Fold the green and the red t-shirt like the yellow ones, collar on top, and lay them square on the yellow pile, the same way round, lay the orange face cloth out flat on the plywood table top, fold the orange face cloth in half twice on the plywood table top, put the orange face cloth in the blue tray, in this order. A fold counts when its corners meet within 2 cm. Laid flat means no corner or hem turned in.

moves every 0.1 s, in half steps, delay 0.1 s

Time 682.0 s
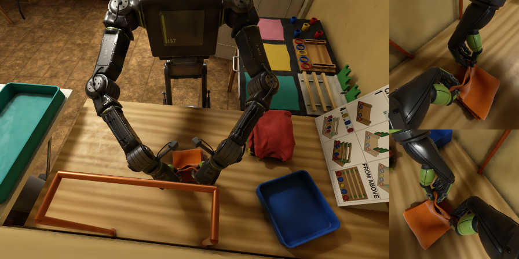C559 R482688313510585551552539424000t518545622i520560626m503557625r488552621l472554609e424629369 L506689316485585551545460580000t520454622i527440627m504448624r487450622l473448609e561632377

R499516492 L500518493503500500500
R500510497 L500510497
hold
hold
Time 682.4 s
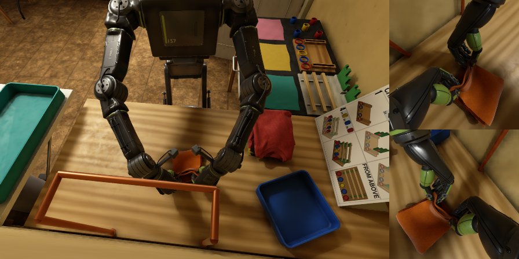C559 R482692310510584553552541425000t518545622i520560626m503557625r488552621l472554609e428629369 L506693315485584552545458579000t520454622i527440627m504448624r487450622l473448609e557632376

hold
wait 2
R499496504
hold
hold
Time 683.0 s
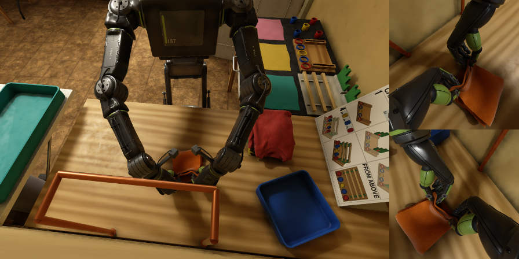C559 R482692311510584553552541425000t518545622i520560626m503557625r488552621l472554609e428629369 L506693315485584552545459579000t520454622i527440627m504448624r487450622l473448609e557632376

hold
R502496504 L504498501
R505496503 L507498500
R506496502502500501500 L509496501
R506498502 L512496501
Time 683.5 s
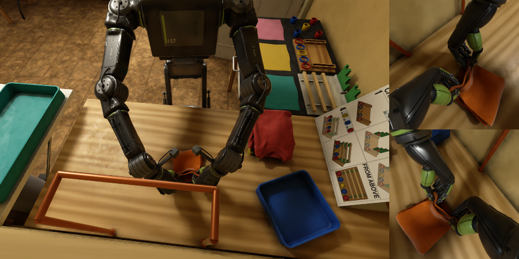C559 R483692311510584553552541425000t518545622i520560626m503557625r488552621l472554609e429629369 L507693314485584552545459579000t520454622i527440627m504448624r487450622l473448609e557632376

hold
hold
hold
Rt501522489 L499498504i493521492
R499496504t500514493i500486494m501495497r500503500l500502501 Lt498485493i493517494m500501499r500497500l500497500
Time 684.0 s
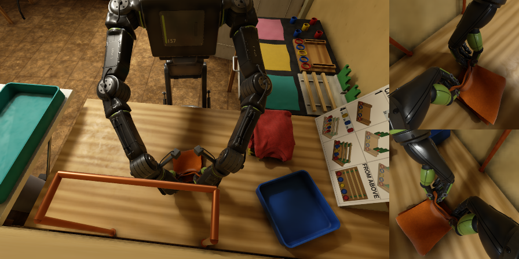C559 R484692311509584553552542425000t518545622i520560626m503557625r488552621l472554609e430629369 L508692314485584552545459579000t520454622i527440627m504448624r487450622l473448609e558632376

R499494504498498499500t498498500i501496498m501502499r500508500l499508501 Lt497503500i495506497m500493501r500490500l499492500
R498494503t497488502i501501499m500505500r500510500l500507500 Lt497512502i497501498m500491502r500493500l500490500
R498494503t496481503i500507500m500510501r500513500l500509500 L499496504t496521502i498493498m500486502r500484500l500487500
R498492503t497480502i500509500m500510501l500507500 Lt497521502i498491499m500486501r500489500
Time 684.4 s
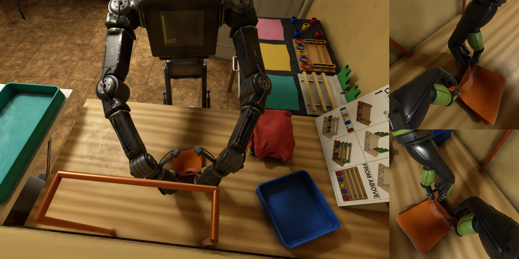C559 R484691311509584553553541426007t517539623i521560625m504560625r488560621l472561609e429629369 L508693314485584552545459579005t517461623i522440625m504441625r487443622l472440609e558632376

Rt499489500i500507500m500506500r500506500l500508500 Lt499513501i499492500m500492500l500492500
Rt500497500i500502500l501505500 Lt500503500i500498500m500498500
Rt501502500m500499500 Lt500498500
hold
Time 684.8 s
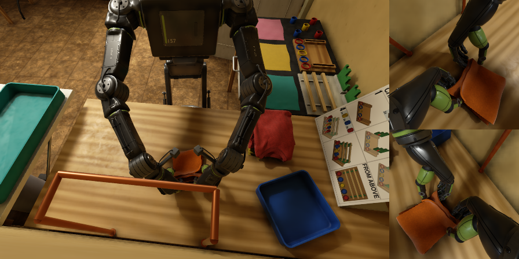C559 R483691311509584553553541426028t515525624i521568625m504568625r488568621l472569609e429628369 L508692314485584552545459579028t515475624i521432625m504432625r487432622l472430609e558632376

Rt500501500 Lt500498500i500499500r500503500l500503500
Lt501494499i500501500r500504500l500504500
Lt501493499i500502500m500501500r500504500
L499496504
Li500502500r500502500l500502500
